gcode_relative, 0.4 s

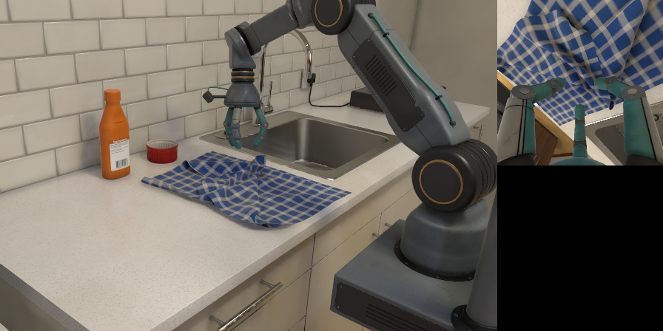R 600 -60 1017, -17 14 -98, 35 -92 -20, 53, tips 0 -35 147, 29 17 147, -30 17 147. Camera -139 882 1412, 56 -74 -36, -78 -62 5

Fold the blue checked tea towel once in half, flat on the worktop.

G91 G1 X-1.6 Y36.5 Z-2.1 A-10.4 B5.5 C-10.9 S53.1
